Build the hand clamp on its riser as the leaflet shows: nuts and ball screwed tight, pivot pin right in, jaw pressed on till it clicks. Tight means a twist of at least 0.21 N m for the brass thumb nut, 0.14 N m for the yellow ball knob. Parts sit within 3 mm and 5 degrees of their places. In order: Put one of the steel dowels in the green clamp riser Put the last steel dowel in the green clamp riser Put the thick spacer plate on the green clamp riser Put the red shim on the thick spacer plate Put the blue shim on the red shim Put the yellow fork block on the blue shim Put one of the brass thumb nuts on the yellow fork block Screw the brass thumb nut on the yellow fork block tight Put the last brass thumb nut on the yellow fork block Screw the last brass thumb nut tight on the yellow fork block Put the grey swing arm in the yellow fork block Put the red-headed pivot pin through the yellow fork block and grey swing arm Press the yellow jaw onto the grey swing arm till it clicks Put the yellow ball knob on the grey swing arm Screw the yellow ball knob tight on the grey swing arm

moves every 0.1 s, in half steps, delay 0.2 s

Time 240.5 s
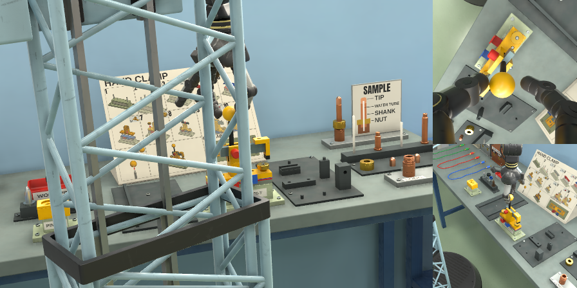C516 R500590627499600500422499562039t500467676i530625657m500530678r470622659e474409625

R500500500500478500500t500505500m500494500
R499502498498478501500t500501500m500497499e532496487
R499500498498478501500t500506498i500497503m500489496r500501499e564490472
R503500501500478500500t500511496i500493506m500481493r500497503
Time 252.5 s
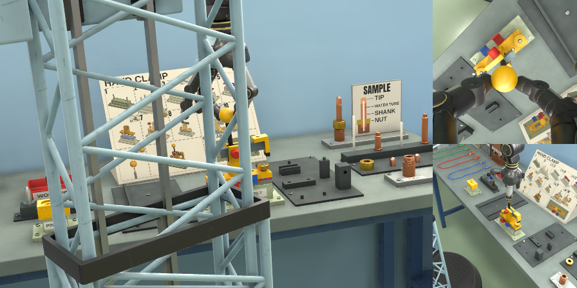C516 R499591627499600500426500567026t500474675i530596675m500522677r470596676e492407617

R497496499501610502500e483498507
R498496501500610500500e474498512
R496498502500620500500e464500517
R496498502501620502500e454502520
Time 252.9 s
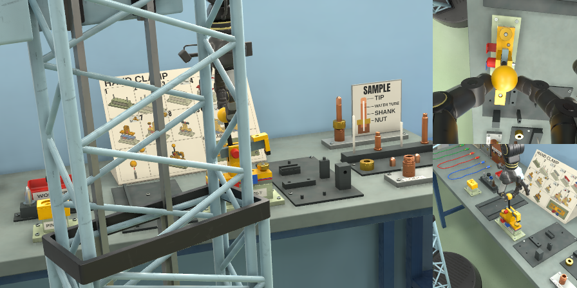C516 R500591627499600501487499599025t500474675i530595676m500522677r470596676e490407618

R496498502501602502500
R497498504500596500500i500499501r500499501
R497498506500590500500
R497496506502588499500e477498508
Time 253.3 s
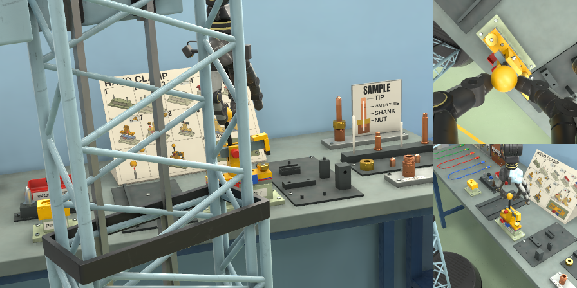C516 R500591626500600501563500577025t500473676i530595676m500522677r470596676e480408623

R499496507502588499500m500482494r500499500
R500496509502588499500
R499498510501586502500
R499498510503570501500
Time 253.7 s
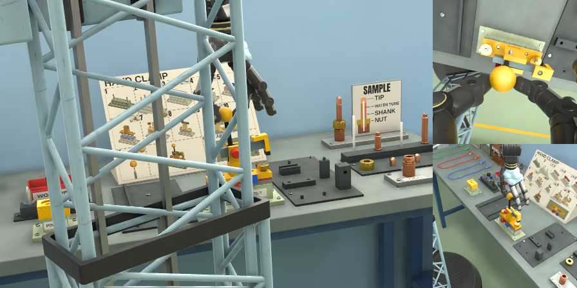C516 R500591626501600501597499525026t500472676i530594676m500521677r470594677e476409624

R499498512503550501500e488502504
R500498513500528500500e488498502
Re492498502
Rm500480492e497498499
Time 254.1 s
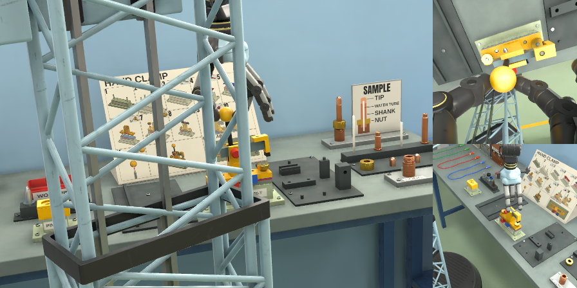C516 R499591626501600501598499480026t500472676i530594676m500521677r470594676e474409625

Re497498499
Re497498499
Re497498499
R501498511503500501500e498500501
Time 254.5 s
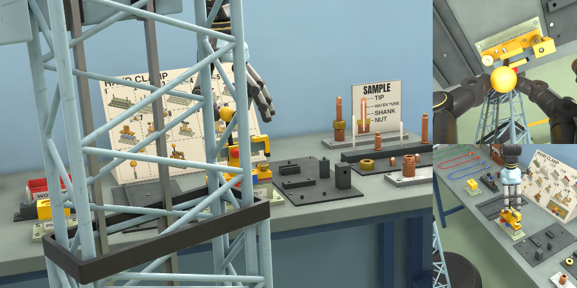C516 R499591626501600500598499478025t500473676i530594676m500521677r470594676e474409625

Rt500509497m500488496
Rt500502500m500498500
Rt500499500m500501500
R501498511
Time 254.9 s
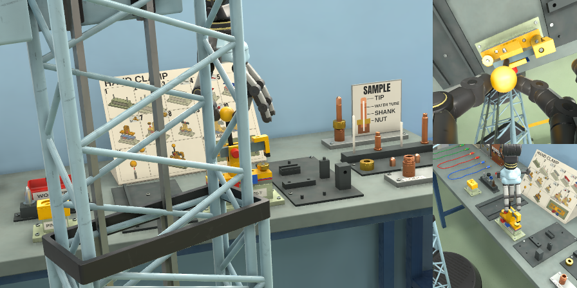C516 R499591626501600500598499478026t500473676i530594676m500522677r470594676e474409625

Rt500499499
Rm500499499
Rt500496500m500501499
Rt500492500i500514493m500507499r500514493
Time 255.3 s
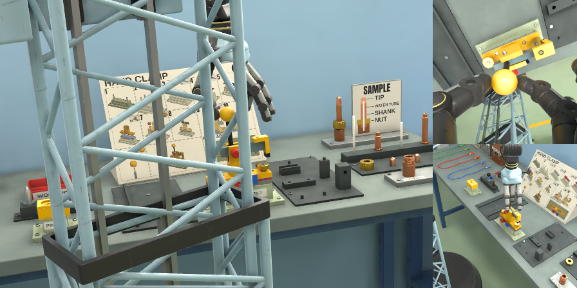C516 R499591627501600501597499477032t500470676i530594676m500526678r470594676e474409625

Rt500490500i500520489m500512499r500520489
Rt500491500i500523486m500514500r500523486
Rt500495500i500515489m500509500r500515489
Ri500510492m500502501r500510492
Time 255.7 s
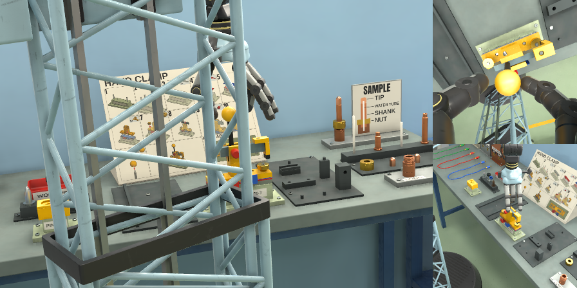C516 R499591627501600501598499478049t500463676i530609669m500535677r470610669e474409625

R500496500t500497500i500505496m500501500r500506495
R500486500r500504496
R500470500i500505496r500502498
R500454500r500501499
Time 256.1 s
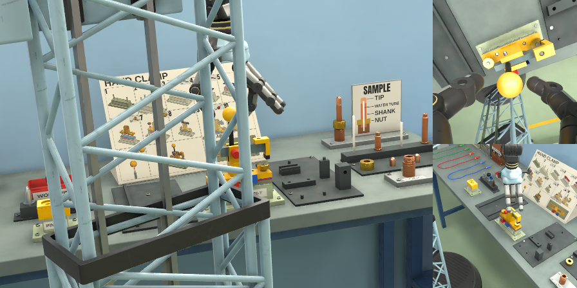C516 R499589627501600501598499478059t500458676i530622659m500541678r470624658e473408625

R499442503r500503497
R502436512r500505496
R505432527i500502498
R508432539r500503497
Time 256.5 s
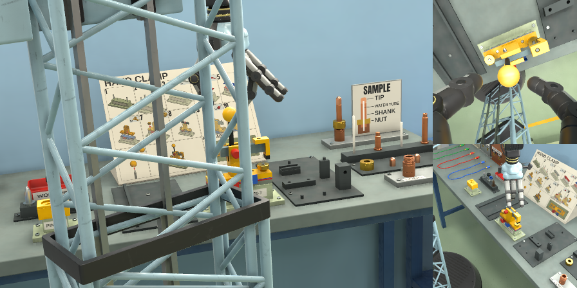C516 R499580628501600501598499478060t500458676i530623659m500541678r470622660e464400621

R509436543
R510444540i500503497
R507458530
R502478517
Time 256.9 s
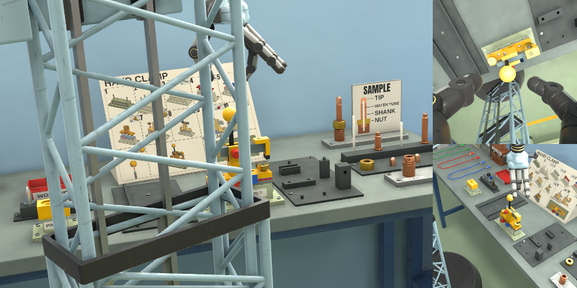C516 R501566636501600501598499478060t500458676i530622659m500541678r470625656e450395618

hold
hold
hold
hold
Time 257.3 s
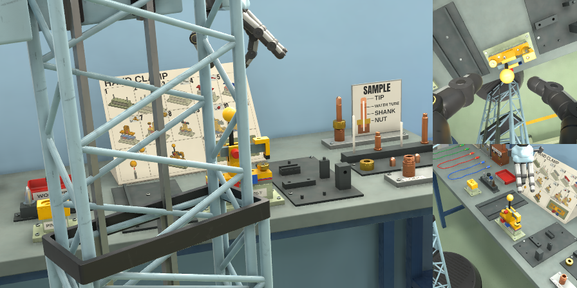C516 R502563638501600501598499478060t500458676i530622659m500541678r470625656e447394617

hold
hold
R503502501
hold
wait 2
